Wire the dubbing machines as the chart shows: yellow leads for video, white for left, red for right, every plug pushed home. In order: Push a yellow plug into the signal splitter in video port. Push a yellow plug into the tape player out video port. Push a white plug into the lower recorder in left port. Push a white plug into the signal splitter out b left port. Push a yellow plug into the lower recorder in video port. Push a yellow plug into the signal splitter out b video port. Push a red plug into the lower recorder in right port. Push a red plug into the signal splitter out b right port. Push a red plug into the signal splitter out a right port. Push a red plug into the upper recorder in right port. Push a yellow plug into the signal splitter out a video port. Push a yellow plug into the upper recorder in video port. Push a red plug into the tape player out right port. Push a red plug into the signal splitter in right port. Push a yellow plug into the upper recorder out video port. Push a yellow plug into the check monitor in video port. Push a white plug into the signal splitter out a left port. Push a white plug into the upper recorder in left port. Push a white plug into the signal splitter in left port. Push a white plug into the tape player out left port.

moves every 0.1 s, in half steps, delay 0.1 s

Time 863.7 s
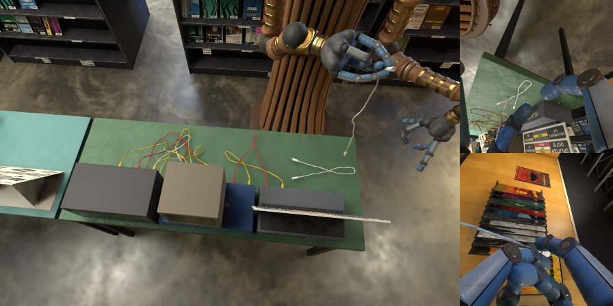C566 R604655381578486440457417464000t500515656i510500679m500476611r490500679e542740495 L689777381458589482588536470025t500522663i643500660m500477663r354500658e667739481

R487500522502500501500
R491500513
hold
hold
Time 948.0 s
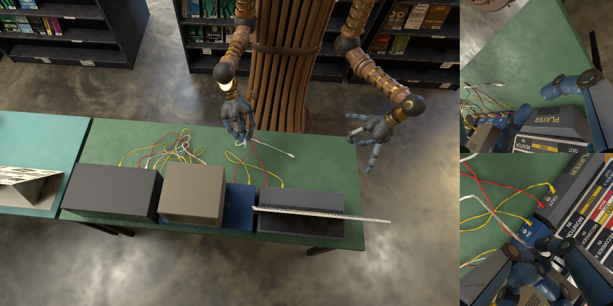C566 R511765384528574439483442421000t500517652i510500678m500476611r489500679e514738525 L634786387453588489588547503024t500522662i646500657m500478662r355500658e628740491

R498576486509506518500 L412494505508508502500
R497582479511508519500 L409496504507508504500
R496580473510508521500 L410496502507508504500
R497576465512508521500 L410496502507508504500
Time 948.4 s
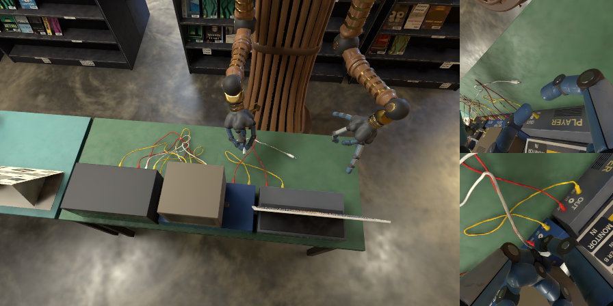C566 R511782380515581444486446417000t500517652i510500678m500476611r489499679e513738522 L615786388452588496588548501024t500522662i646500657m500478662r355500658e627740492

R498574459512508521500 L411496503505508503500
R496570453510508521500 L412498501505508503500
R496566453507506517500 L411498498507508504500
R496552451504504511500 L411500496512512504500
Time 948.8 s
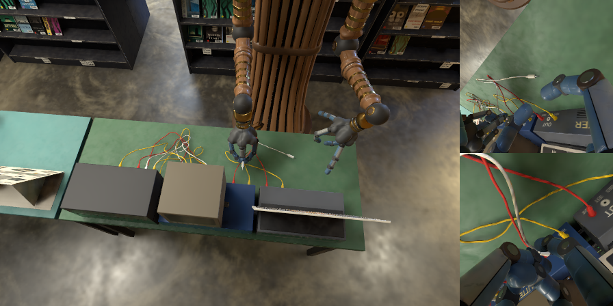C566 R510799371499587450489451414000t500517652i510500678m500475611r489500679e510740510 L596785388451587504587549498024t500522662i646500657m500478662r355500658e626740489

R491534451 L408500492513516504500
R492518453 L408502492513516504500
R496508464 L411504494515516505500
R498502481 L412506492515516505500
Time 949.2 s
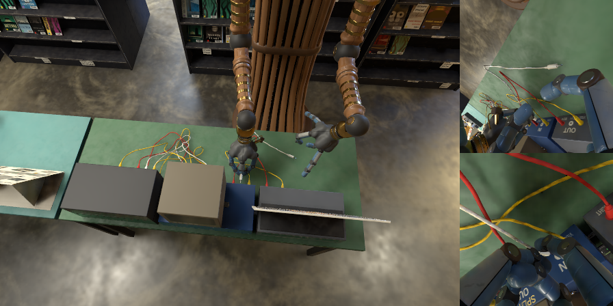C566 R508808360494588452490452413000t500516652i510500678m500476611r489499679e507740498 L575786387450585517586551494024t500522662i646500657m500478662r355500658e625739477

R500498496 L415508491515516505500
L420510489513516506500
L429510489511514505500
L445508490509510504500
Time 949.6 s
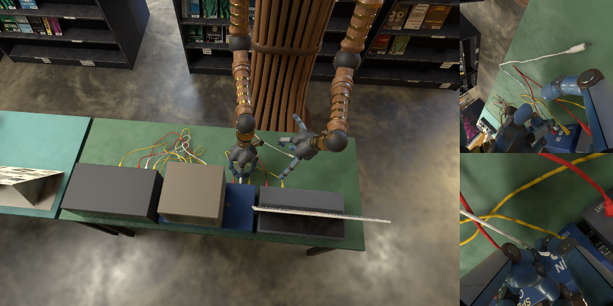C566 R508808357494588452490452413000t500517652i510500678m500476611r489500679e507740495 L556788385451580534583555490024t500522662i646500657m500478662r355500658e621735461

L460506491507506504500
L479502496504504502500
hold
hold
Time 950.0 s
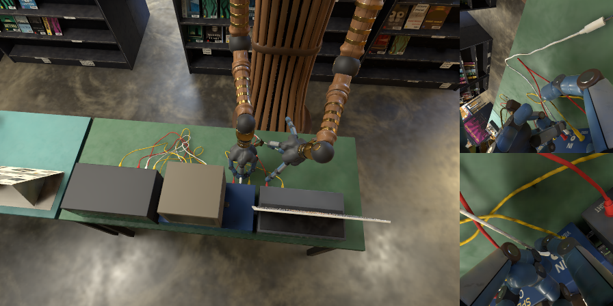C566 R508809357494588452490452413000t500517652i510500678m500476611r489500679e507740496 L547790383452577542581558488024t500522662i646500657m500478662r355500658e618732452

hold
hold
R502498501
R503498499 L502500501
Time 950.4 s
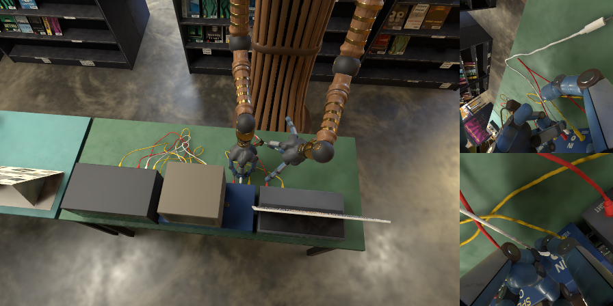C566 R508808357494587452490452413000t500516652i510500678m500476611r489500679e507740496 L547789383451577542581558488024t500522662i646500657m500478662r355500658e618732452

hold
L502498501
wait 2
R502496501
R501494498
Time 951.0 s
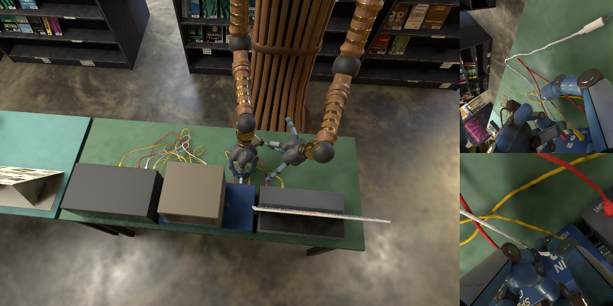C566 R508808357494587452490452413000t500517652i510500678m500476611r489500679e507740495 L547790383451577542581558488024t500522662i646500657m500478662r355500658e618732452

R502494496
R500496496
R500498496
R500498496
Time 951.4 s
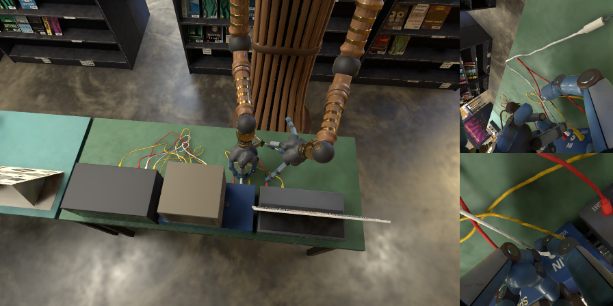C566 R508808356494587452490452413000t500517652i510500678m500476611r489500679e507739494 L547790383451577542581558488024t500522662i646500657m500478662r355500658e618732452

R501496494
R499496493
hold
hold
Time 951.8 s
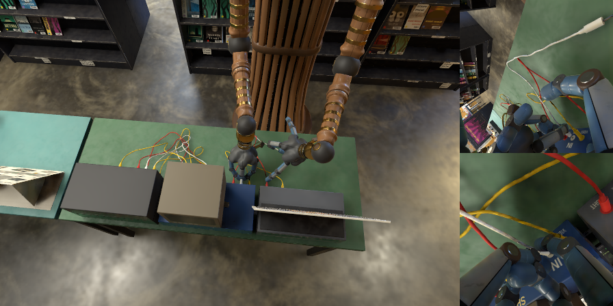C566 R508807355494588452490452413000t500516652i510498678m500476611r489498679e506739493 L547790383451577542581558488024t500522662i646500657m500478662r355500658e618732452

hold
R500498496
R501498494
R500498491
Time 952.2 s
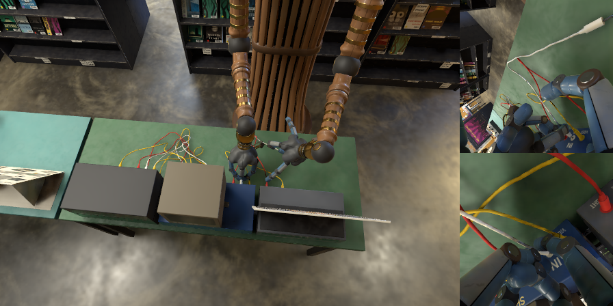C566 R508807354494588452490452413000t500517652i510497678m500476611r489497679e506739492 L547790383451577542581558488024t500522662i646500657m500478662r355500658e618732452

R498498490
R498496490
R498494490
R499494488
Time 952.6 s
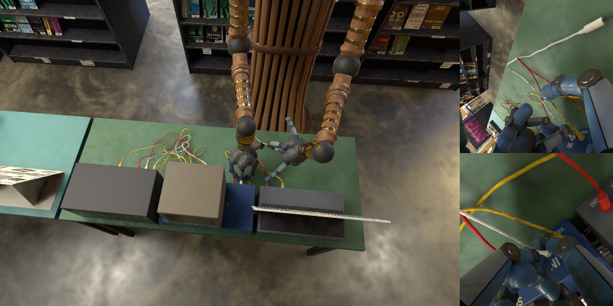C566 R508807353494588452490452413000t500517652i510495678m500476611r489495679e506739491 L547790383451577542581558488024t500522662i646500657m500478662r355500658e618732452

R498494486
R497494483
R496494482t500502501i492511495r510511495
R496494482i489512493r514512491
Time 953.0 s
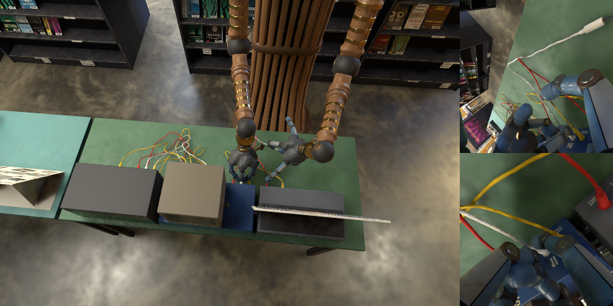C566 R508807351494588453490452413000t500517653i510492678m500475611r489492678e505739489 L547789383451577541581558488024t500522662i646500657m500478662r355500658e618732452

R496494482i486512491r516512491
Rt500504495i484511490
Ri485511490r516511490
Ri485511490r516511490
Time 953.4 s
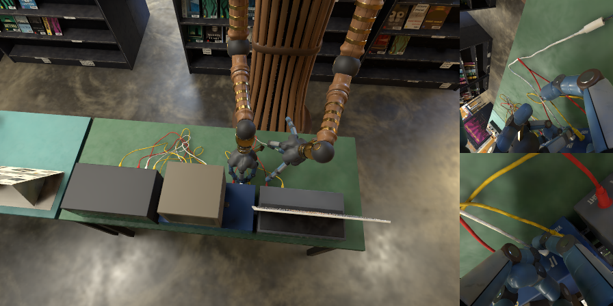C566 R508807351494588453490453412000t500516654i510494678m500476611r489495678e505739488 L547790383451577542581558488024t500522662i646500657m500478662r355500658e618732452

hold
hold
R500492496
R501494503
R503498508
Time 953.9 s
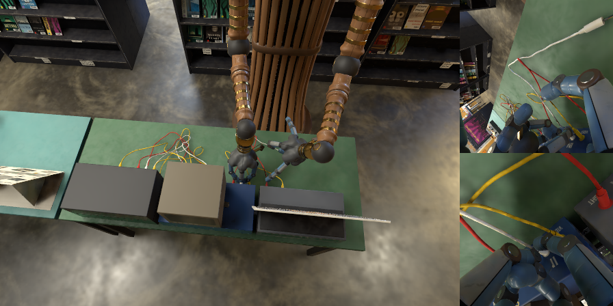C566 R508808351494588453490453412000t500517653i510497677m500476611r490497678e505739488 L547790383451577542581558488024t500522662i646500657m500478662r355500658e618732452

R503498513
R502498514
R501498512
hold
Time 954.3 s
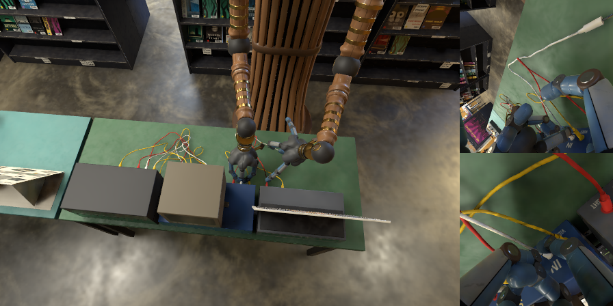C566 R508809353494588452490452413000t500517653i510505677m500476611r490505678e506739491 L547790382451577542581558488024t500522662i646500657m500478662r355500658e618732452

hold
R502494505
hold
Rt500503496i507500501r493500501
hold
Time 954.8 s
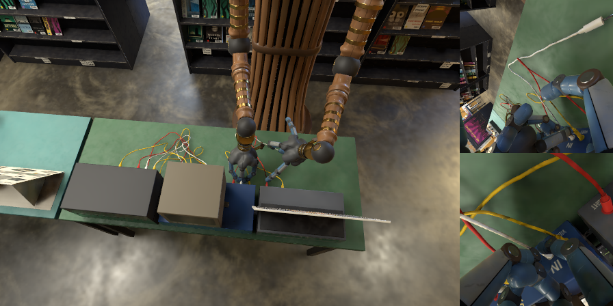C566 R508809353494588452490452413000t500516653i511506677m500476611r489506678e506739492 L547790383451577542581558488024t500522662i646500657m500478662r355500658e618732452

Ri507500501r493500501
Ri507498500r493498501
Ri502497500r498496500
Ri500496501r500496500
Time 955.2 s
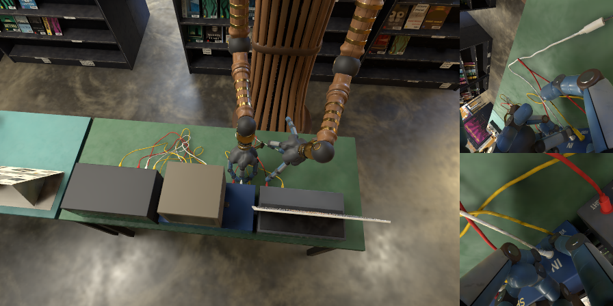C566 R508808354494587452490452413000t500517652i519505678m500476611r481505679e506739492 L547790383451577542581558488024t500522662i646500657m500478662r355500658e618732452

Rt500502499r502497500
Ri498497501
Rt500502499i498497500
Rt500502500i499499500
